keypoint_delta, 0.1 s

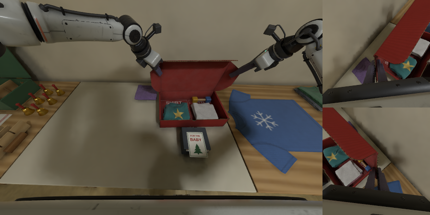R 375 316 493, -28 83 48, 76 -11 64, 9. L -14 314 504, 32 83 46, 70 11 -70, 8. Base. Head 0 50. Camera 550, 0 77 64, 100 0 0

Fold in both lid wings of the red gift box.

R500500500504499503496500497 L500500500502500499495499505 B500500500 E500500
